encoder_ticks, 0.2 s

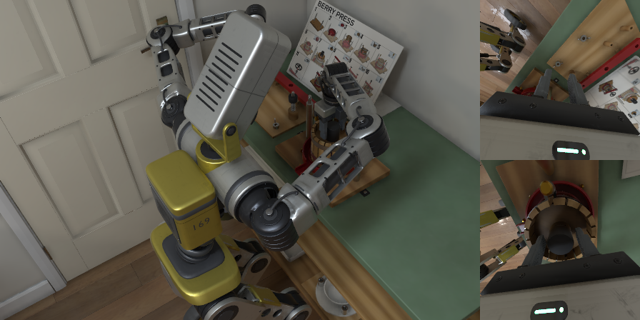R joints 104 -5 -105 67 -71 81 -21, 458 84 142, 0 0 -100, 100 0 0, 58. L joints 124 74 -109 109 -77 100 -26, 379 359 221, 0 0 -100, 87 49 0, 32. Torso joints 330. Base. Camera -283 -771 1198, 31 62 -72, 85 -52 -9
3227,1990,858,2810,1240,2970,1805,58,3457,2891,813,3291,1171,3191,1758,32,330,0,0,2048

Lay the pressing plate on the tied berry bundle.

3226,1991,857,2810,1239,2967,1806,58,3457,2891,813,3291,1172,3192,1758,32,330,0,0,2048
